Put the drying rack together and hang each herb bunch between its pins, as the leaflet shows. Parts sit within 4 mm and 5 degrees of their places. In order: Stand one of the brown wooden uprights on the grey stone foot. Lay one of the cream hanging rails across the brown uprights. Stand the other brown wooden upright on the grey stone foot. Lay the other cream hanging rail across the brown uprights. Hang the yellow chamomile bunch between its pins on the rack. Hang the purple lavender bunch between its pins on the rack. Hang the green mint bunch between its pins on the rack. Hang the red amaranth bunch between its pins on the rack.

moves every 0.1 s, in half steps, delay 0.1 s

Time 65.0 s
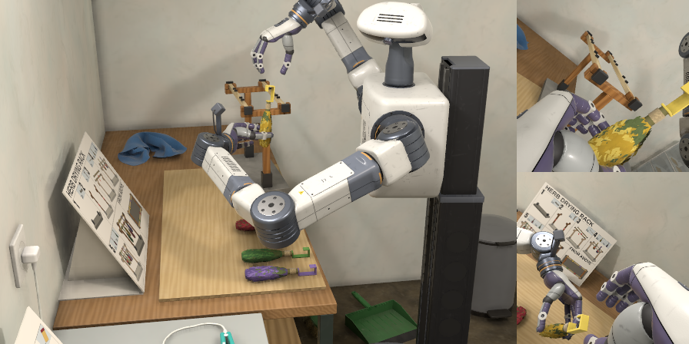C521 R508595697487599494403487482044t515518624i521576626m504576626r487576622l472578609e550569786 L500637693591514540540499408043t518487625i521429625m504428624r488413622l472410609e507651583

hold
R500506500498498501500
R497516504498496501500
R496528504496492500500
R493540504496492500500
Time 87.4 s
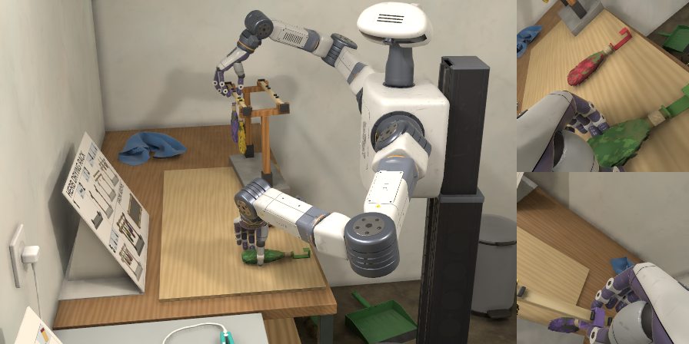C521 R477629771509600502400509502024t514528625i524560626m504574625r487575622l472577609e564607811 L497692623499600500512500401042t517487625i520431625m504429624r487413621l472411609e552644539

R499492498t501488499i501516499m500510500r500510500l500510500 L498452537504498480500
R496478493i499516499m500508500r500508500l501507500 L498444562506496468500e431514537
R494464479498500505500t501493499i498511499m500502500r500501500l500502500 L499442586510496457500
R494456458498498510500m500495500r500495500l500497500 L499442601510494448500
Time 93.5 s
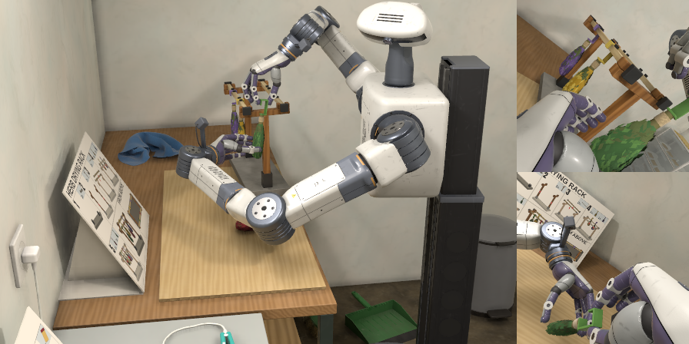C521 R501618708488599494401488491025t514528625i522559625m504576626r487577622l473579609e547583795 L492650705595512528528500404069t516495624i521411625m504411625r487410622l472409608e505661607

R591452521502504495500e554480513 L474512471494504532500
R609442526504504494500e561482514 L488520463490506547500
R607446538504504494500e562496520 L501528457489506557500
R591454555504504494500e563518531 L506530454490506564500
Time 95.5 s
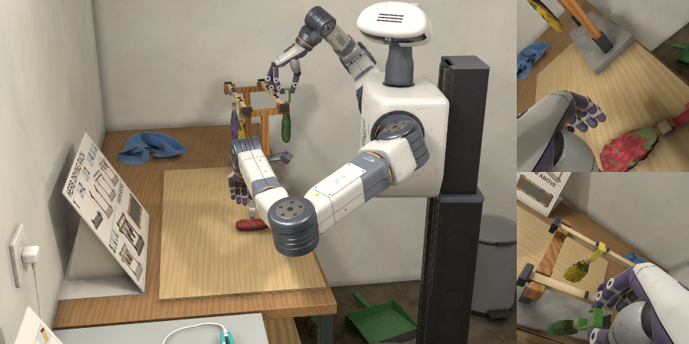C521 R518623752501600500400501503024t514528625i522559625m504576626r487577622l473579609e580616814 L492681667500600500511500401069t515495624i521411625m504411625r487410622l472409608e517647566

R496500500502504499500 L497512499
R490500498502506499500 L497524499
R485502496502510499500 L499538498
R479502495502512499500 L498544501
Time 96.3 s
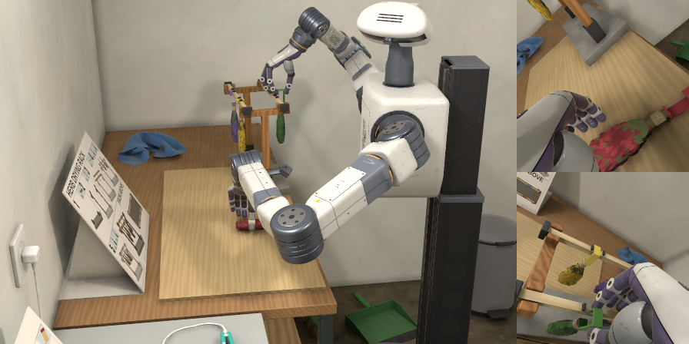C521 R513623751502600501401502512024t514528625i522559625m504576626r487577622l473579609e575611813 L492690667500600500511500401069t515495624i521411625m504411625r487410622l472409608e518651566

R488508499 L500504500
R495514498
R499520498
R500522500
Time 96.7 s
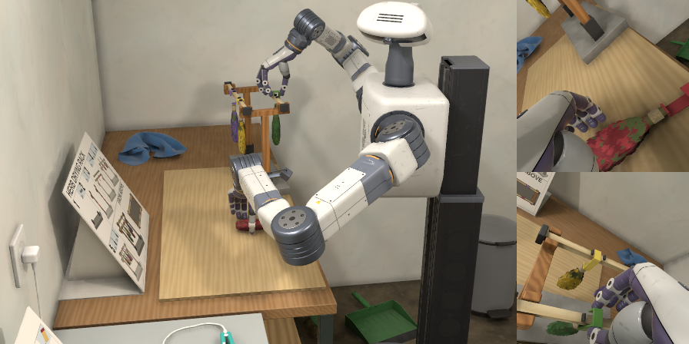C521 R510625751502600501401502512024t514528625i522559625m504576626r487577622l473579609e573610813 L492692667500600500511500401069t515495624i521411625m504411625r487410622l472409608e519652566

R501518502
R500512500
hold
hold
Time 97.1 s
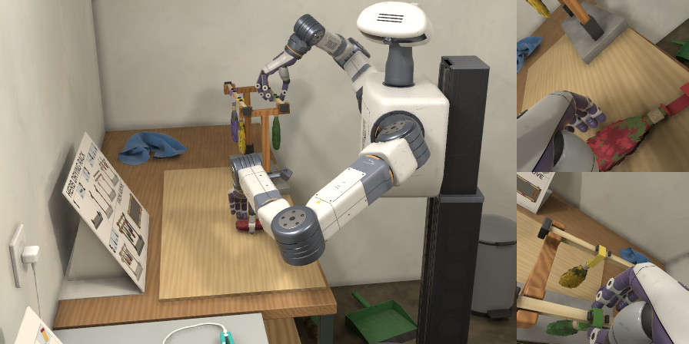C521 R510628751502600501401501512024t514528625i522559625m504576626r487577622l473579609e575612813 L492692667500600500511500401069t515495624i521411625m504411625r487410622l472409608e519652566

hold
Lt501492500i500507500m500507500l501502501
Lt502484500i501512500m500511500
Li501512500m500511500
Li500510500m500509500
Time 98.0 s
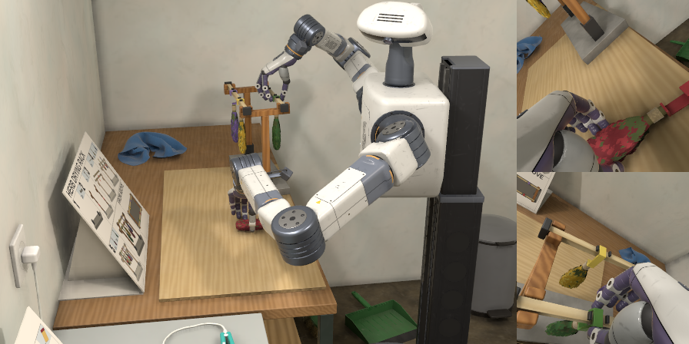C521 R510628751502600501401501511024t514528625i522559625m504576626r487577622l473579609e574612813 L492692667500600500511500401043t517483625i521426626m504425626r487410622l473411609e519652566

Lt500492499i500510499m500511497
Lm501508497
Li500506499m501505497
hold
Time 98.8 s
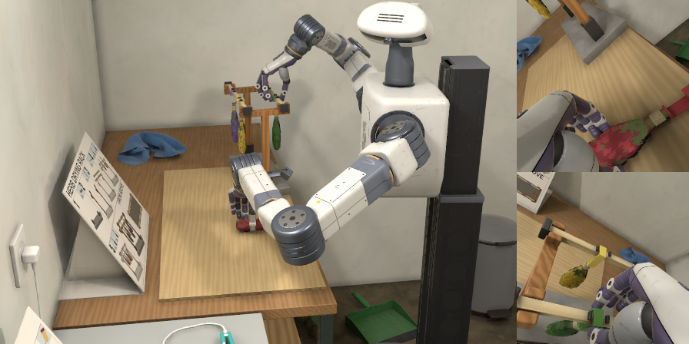C521 R510628751502600501401501511026t514527625i522560626m504576626r487577622l473579609e574612813 L492690667500600500512500401042t518487625i521430626m504429624r487410622l473411609e519651566

R501498502t500496500i501503500m500505500r500505500l500505500 L508454516503498487500
R502486499t501493500i500512500m500507500r500506500l501504500 L516442528504496473500
R503468492500498500500i499514500m500502500r500501500l500503500 L527434536507496461500
R507448474499494503500m500496500r500496500l500498500 L537432546510496448500
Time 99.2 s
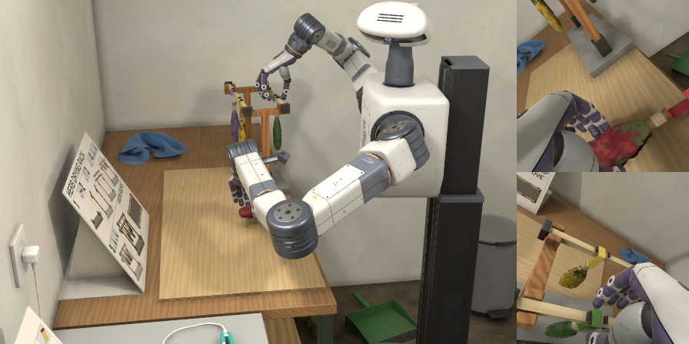C521 R510627750502600501401502511038t514522625i523567626m503582626r487582622l473583609e574611813 L494681671512599503513501401042t518487625i521430626m504429624r487410622l473411609e516649568

R512432453500490504500i499504500m500492500r500493500l499496500e472444485 L541434555511494441500e470498547
R520422429499488507500l499495500 L545434558510494436500e472504548
R529418411498488505500l500496500 L544432556513492437500e479510547
R540418401498488505500 L544434561513494437500
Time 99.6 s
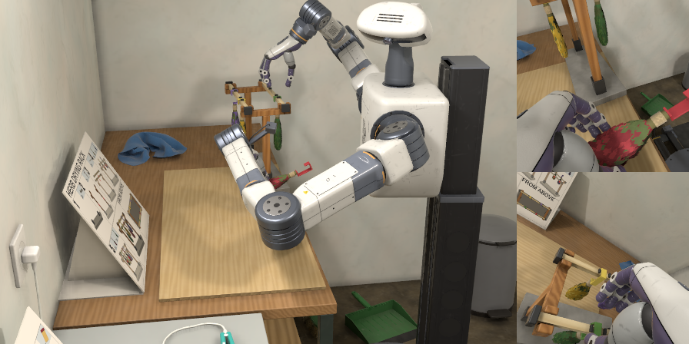C521 R513613740498600501400498505040t515519625i521574626m504574626r487576622l472579609e569601810 L504667682549586511518502402042t518487625i521430626m504429624r487410622l473411609e510649577

R546420401497490504500t500501500 L541438567511494438500
R550428408497494504500 L540436570511496438500
R549436419496496502500 L539430568510496436500
R540450437e494432456 L540428565512496436500
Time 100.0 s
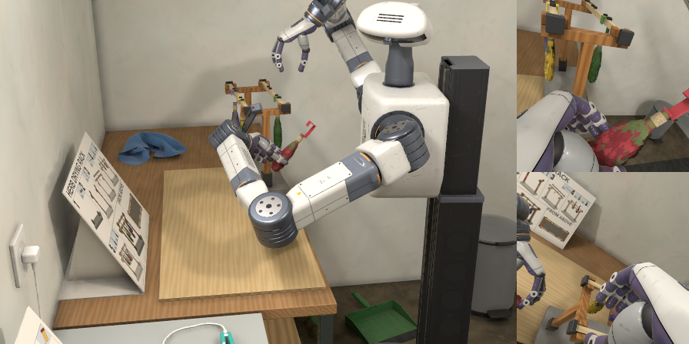C521 R522598721495600500400495499039t515520625i521574626m504574626r487575622l473577610e561583801 L513653695580557519522502403042t518487625i521430626m504429624r487410622l473411609e506653587

R528464454498498501500e499452467 L538432562513496437500
R514482475e502476481 L536440558511496443500
Re499492494 L529452553510496453500
L520466539507498465500
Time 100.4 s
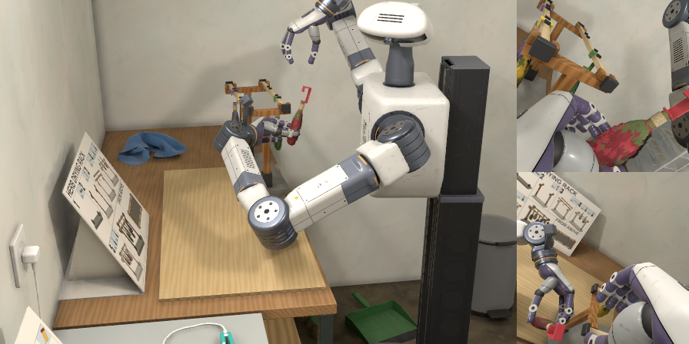C521 R527592713494600499400494498039t515520625i521574626m504574626r487575622l473577610e560572794 L521638708596516525525500403042t518487625i521430626m504429624r487410622l473411609e507662600

R498500501 L513478525504498478500
L505490509
hold
hold
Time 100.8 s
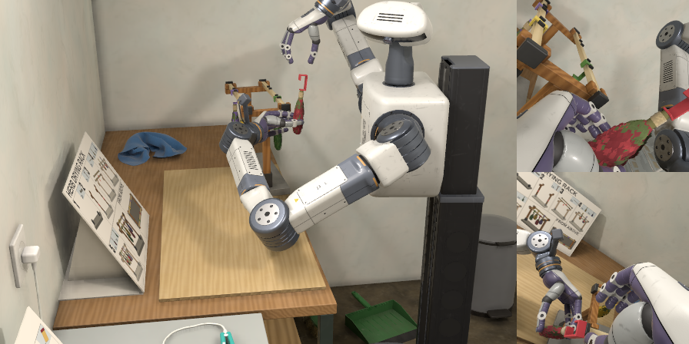C521 R527592713494600498400494498039t515520625i521574626m504574626r487575622l473577610e560572794 L523634712596506526526500403042t518487625i521430626m504429624r487410622l473411609e507664603

L500500500
hold
R503506501498498501500
R505514502497498504500
R509526504496496506500
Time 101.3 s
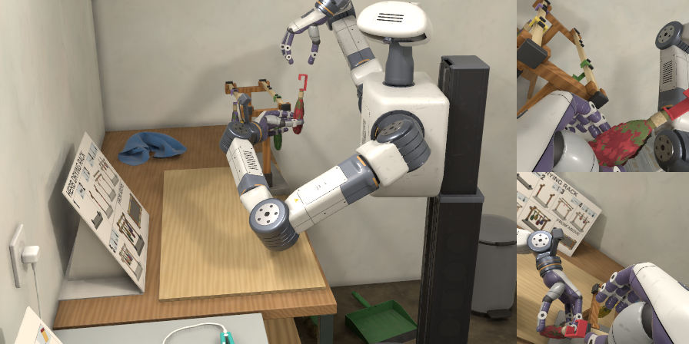C521 R527592713494600498400494497039t515520625i521574626m504574626r487575622l473577610e560572794 L523634712596506526526500403042t518487625i521430626m504429624r487410622l473411609e507664603

R513534507496496509500
R512538505496496509500
R505534502
R499528498498500501500
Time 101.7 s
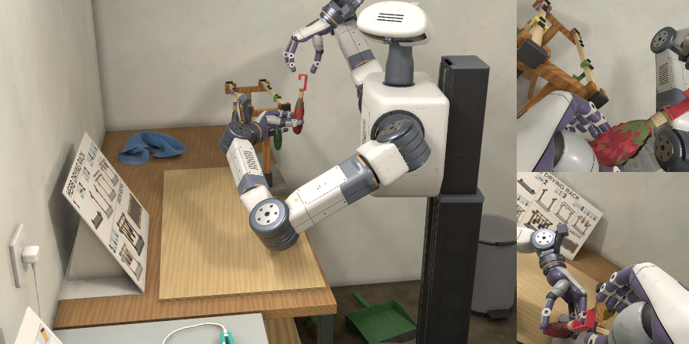C521 R529599714489599495401488495039t515520625i521574626m504574626r487575622l473577610e562577798 L523634712596506526526500403042t518487625i521430626m504429624r487410622l473411609e507664603

R497520499
R497512499
R500506500
hold
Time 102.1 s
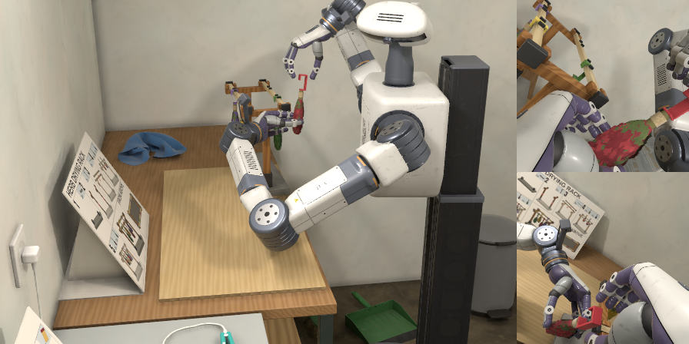C521 R529603714489599494401488495039t515520625i521574626m504574626r487575622l473577610e562579799 L523634712596506526526500403042t518487625i521430626m504429624r487410622l473411609e507664603

hold
hold
Rt502512500i500494501
hold
Ri500493501
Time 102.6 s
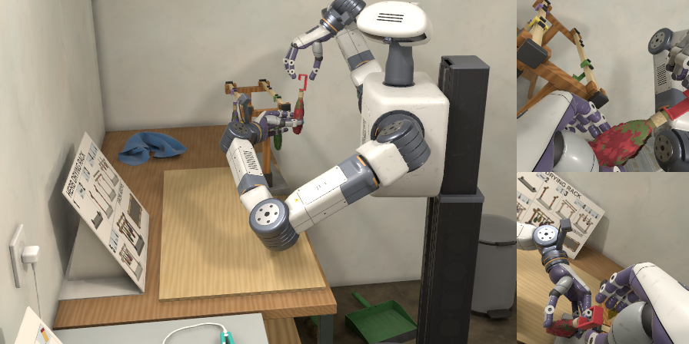C521 R529603714489599494401488495032t516525625i521571627m504574626r487575622l473577610e562579799 L523634712596506526526500403042t518487625i521430626m504429624r487410622l473411609e507664603

Ri500491499
Ri500490499
Ri499489498
Rt500502499i499488497
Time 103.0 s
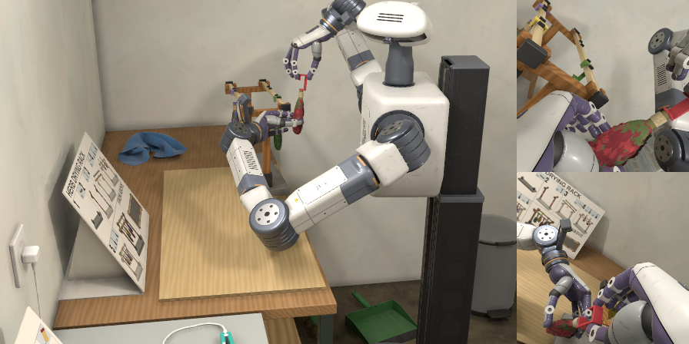C521 R529603714489599494401488495024t516530625i522563627m504574626r487575622l473577610e562579799 L523634712596506526526500403042t518487625i521430626m504429624r487410622l473411609e507664603

Rt500504498i499489497
Rt499504498i499490497
Rt500507498
Rt500511497
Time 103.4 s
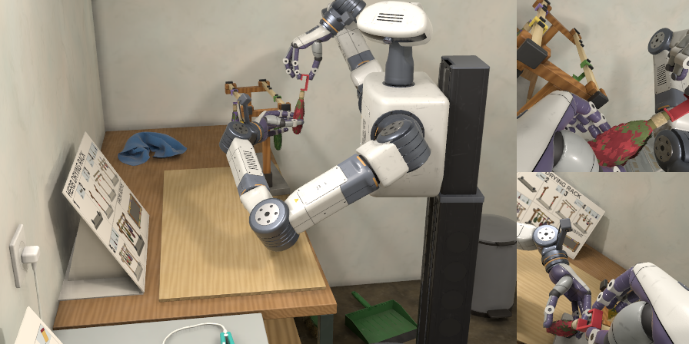C521 R529603714489599494401488495025t515526625i520558626m504574626r487575622l473577610e562579799 L523634712596506526526500403042t518487625i521430626m504429624r487410622l473411609e507664603

hold
hold
Lt500495500i500498500m500498501
Lt499500500i500501500m500501500
Lt500502500i500498500m500498500r500498500l500498499
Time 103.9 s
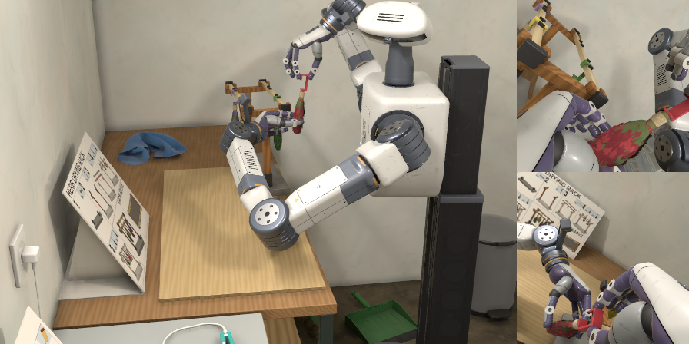C521 R529603714489599494401488495024t515527624i520559626m504574626r487575622l473577610e562579799 L523634712596506526526500403044t518487625i521429626m504428624r487410622l473411609e507664603

Lt500505500i500497500m500497500r500495500l500496499
Lt499510499i500484499m500488500r500490500l500491496
Lt498513499i500480499m500483501r500488500l499490496
Lt498507500i500485500r500494500l499494498
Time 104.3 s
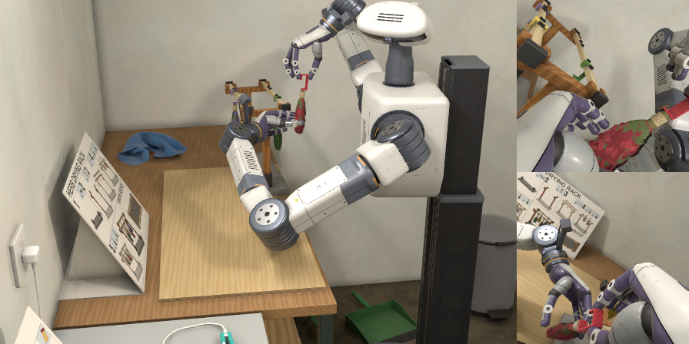C521 R529603714489599494401488495024t514528624i520559626m504574626r487575622l473577610e562579799 L523634712596506526526500403066t517497625i521415625m504417624r487401622l473403606e507664603

Lt499501500r500502500l500501501
Lt499498500i500499500m500497500r500507500l500505503
Lr500509500l500506502
Lr500506500
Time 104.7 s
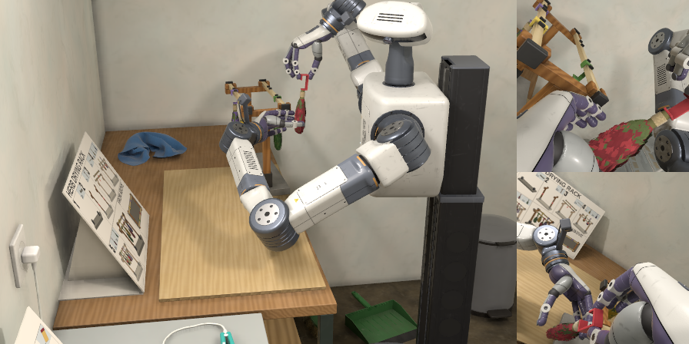C521 R529603714489599494401488495024t514528624i520559626m504574626r487575622l473577610e562579799 L523634712596506526526500403074t515498625i521409625m504409625r487405622l472406607e507664603

L497500499l500501501
R503500505 L489500496l501502501
R506498517 L478498491l501502501
R511496539501502497500 L470496477l500499500
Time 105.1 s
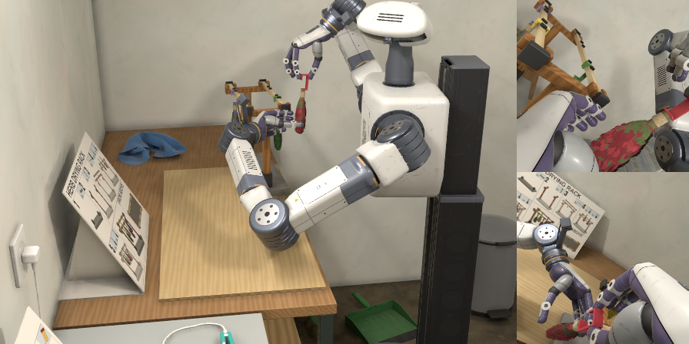C521 R529603714489599495401488495024t514528624i520559626m504574626r487575622l473577610e562579799 L521634711596506526526500403074t515498625i521409625m504409625r487408622l473408608e507664603

R514496567504504494500 L469494457e502492468
R509504594503504492500 L477492437e507494452
R500514610504504491500 L493492428e514498439
R483524623505504493500 L504496433499502498500e519502444
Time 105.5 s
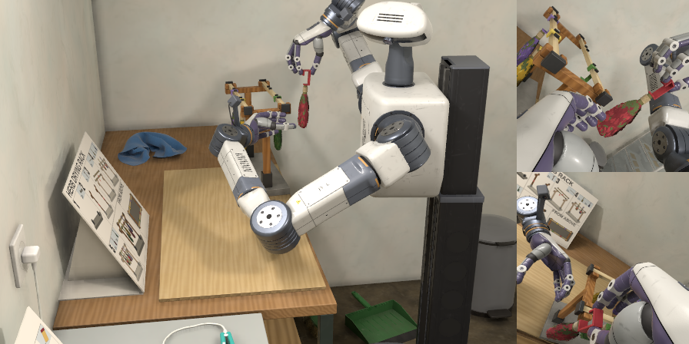C521 R531603729492600496400492497024t514528624i520559626m504574626r487575622l473577610e568589806 L516633702596506526526500404074t515498625i521409625m504409625r487408622l472406608e508662597

R468530628505504493500 L505498448e516502456
R457534627504502494500 L503500467
R452538627504504494500
R451544621
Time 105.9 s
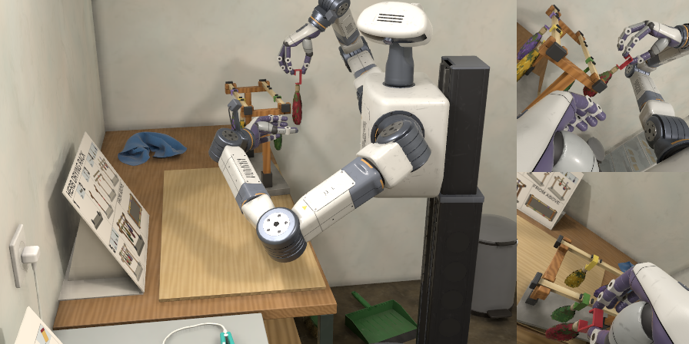C521 R525609754497600498400497499024t514528624i520559626m504574626r487575622l473577610e578610813 L517633692596505526526499403074t515498625i521409625m504409625r487408622l472406608e511663588

R449552613504504498500
R451552594504504498500
R458546573
R470534547
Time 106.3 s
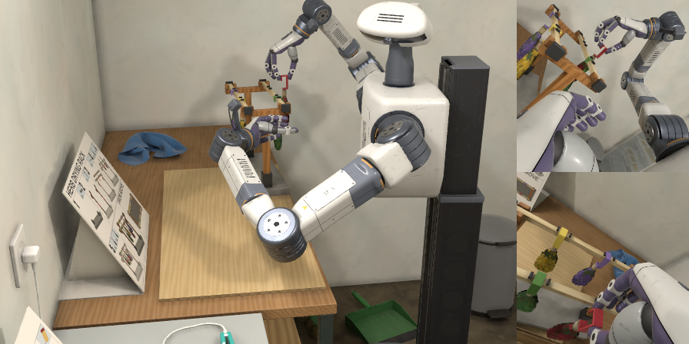C521 R515620776500600499400500502024t514528624i520559626m504574626r487575622l473577610e589625814 L517632692597505525525499403074t515498625i521409625m504409625r487408622l472406608e511663588

R480522523503500501500
R490510507
hold
hold
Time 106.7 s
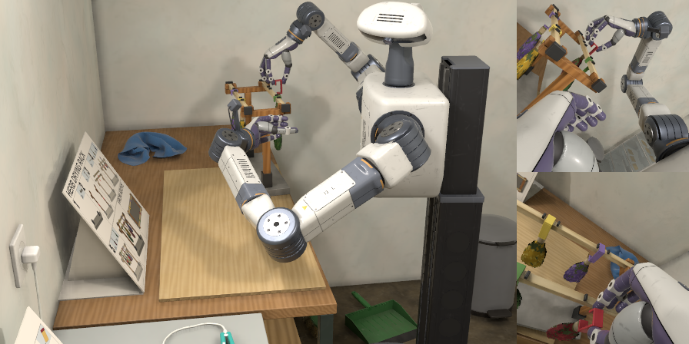C521 R512623779500600500400500502024t514528624i520559626m504574626r487575622l473577610e590626814 L517632692597505525525499403074t515498625i521409625m504409625r487408622l472406608e511663588

hold
R496500500500504500500
R488502499499506503500
R479504497499508503500
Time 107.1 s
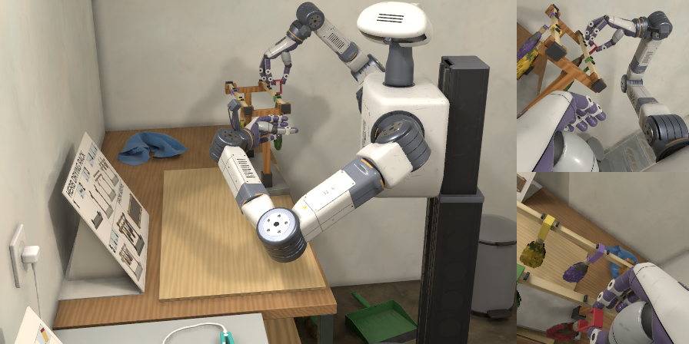C521 R512623779500600501400500503024t514528624i520559626m504574626r487575622l473577610e590626814 L517632692597505525525499403074t515498625i521409625m504409625r487408622l472406608e511663588

R473504496499506503500
R470502495
R472500494
R482504496
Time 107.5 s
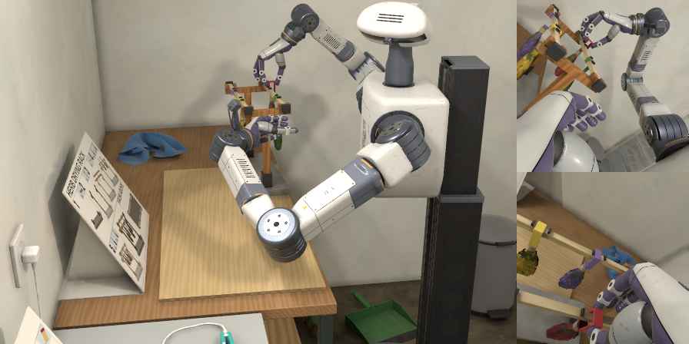C521 R506623778498600500400498506024t514528624i520559626m504574626r487575622l473577610e588624814 L517632692597505525525499403074t515498625i521409625m504409625r487408622l472406608e511663588

R490510498
R498518501
R501522502
R503522501
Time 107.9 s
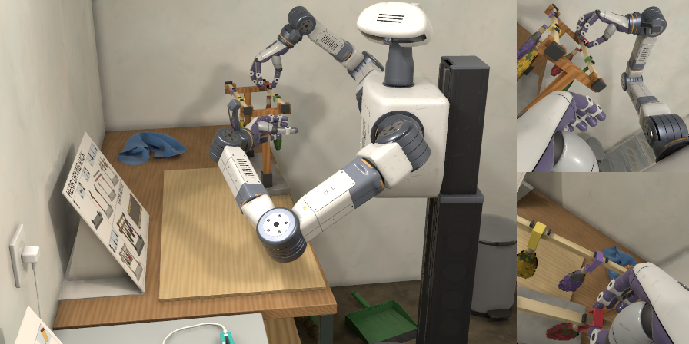C521 R505626778498600500400498507024t514528624i520559626m504574626r487575622l473577610e588624814 L517632692597505525525499403074t515498625i521409625m504409625r487408622l472406608e511663588

R502516499
hold
R500502500
hold
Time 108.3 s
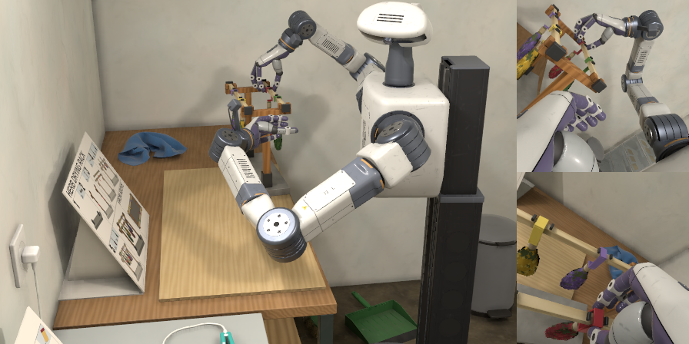C521 R505628778498600500400498506024t514527624i520559626m504574626r487575622l473577610e589625814 L517632692597505525525499403074t515498625i521409625m504409625r487408622l472406608e511663588

hold
Rt500502500i500496499
Rt500500501i500500501
Rt500498500i500502500m500502500r500502500l500502500
Rt500497499i500504499m500505500r500505500l500505500
Rt501495499i500510499l500505500
Rt501495500i500513499m501500500r500499500l500501500
Rt501498501i500509500m500495500r500494500l500496500
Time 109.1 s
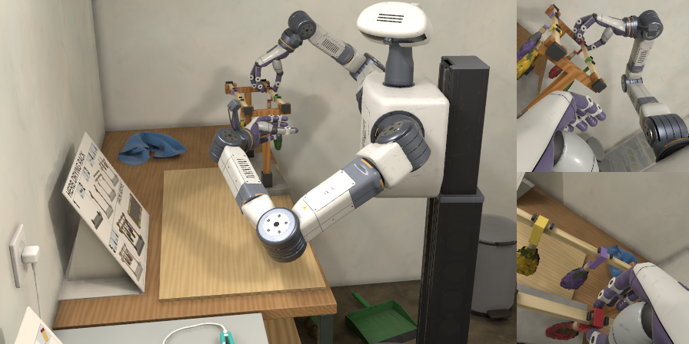C521 R505628778498600500400498506035t514523624i521567626m504578626r487580622l473582610e589625814 L517633692597505525525499403074t515498625i521409625m504409625r487408622l472406608e511663588

Ri500503500m500494500l500493500
Rt501501500r500496499
hold
R502494499
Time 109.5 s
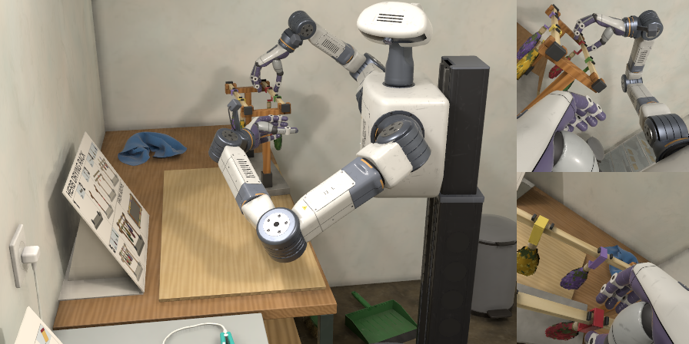C521 R505628778498600500400498506036t515522625i521572626m504573626r487573622l473575610e589625814 L517632692597505525525499403074t515498625i521409625m504409625r487408622l472406608e511663588

R502482499
R502462499
R500440500
R500426500
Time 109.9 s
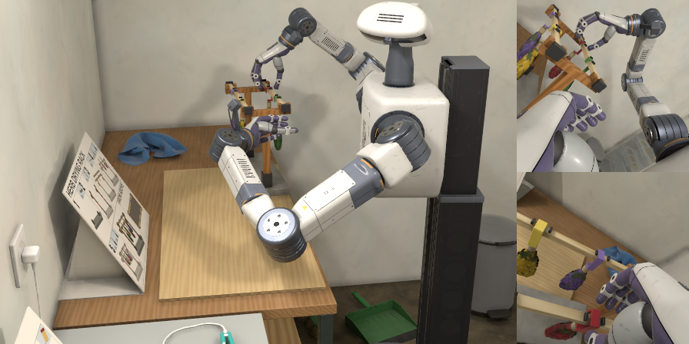C521 R505625778498600500400498506035t515522624i521572626m504572626r487573621l473575610e587624814 L517632692597505525525499403074t515498625i521409625m504409625r487408622l472406608e511663588

R501420502
R500430504
R500448504
R502470504
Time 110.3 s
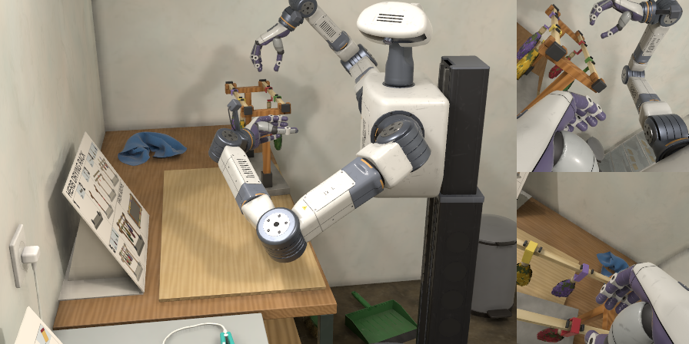C521 R505609778498600500400498506035t515522624i521572626m504572626r487573621l473575610e579616814 L517632692597505525525499403074t515498625i521409625m504409625r487408622l472406608e511663588

R501488502
hold
hold
hold
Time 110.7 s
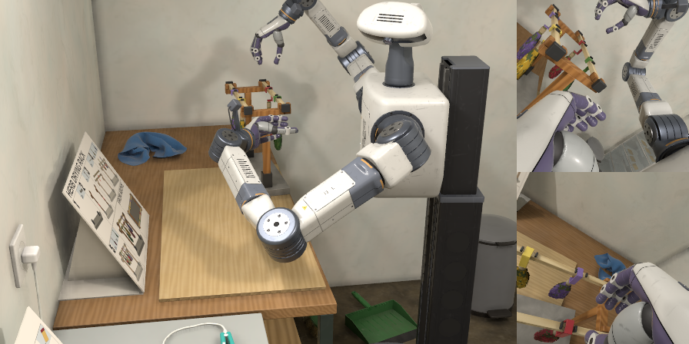C521 R505606779498600500400498506035t515522624i521572626m504572626r487573621l473575610e578615814 L517632692597505525525499403074t515498625i521409625m504409625r487408622l472406608e511663588

hold
hold
hold
hold
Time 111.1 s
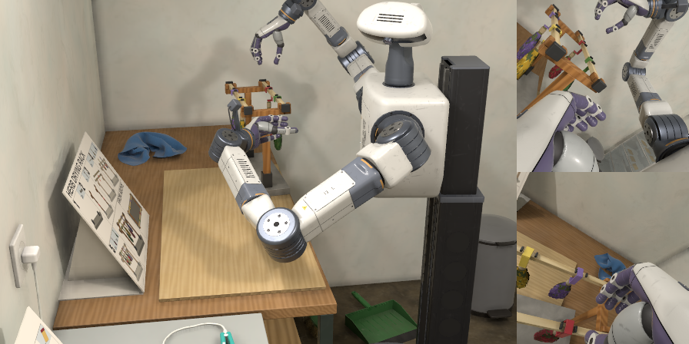C521 R505606778498600500400498506035t515522624i521572626m504572626r487573621l473575610e578615814 L517632692597505525525499403074t515498625i521409625m504409625r487408622l472406608e511663588

hold
hold
hold
hold
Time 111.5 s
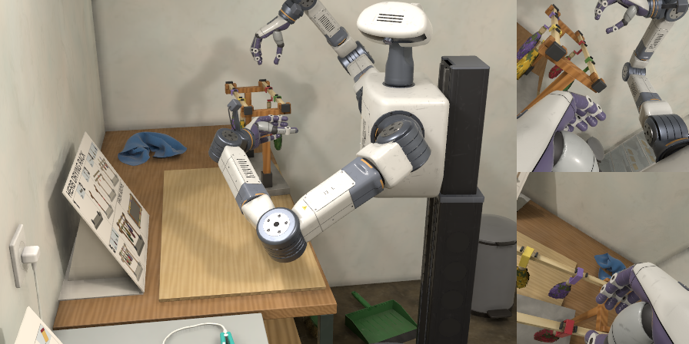C521 R505606779498600500400498506035t515522624i521572626m504572626r487573621l473575610e578615814 L517632692597505525525499403074t515498625i521409625m504409625r487408622l472406608e511663588

done
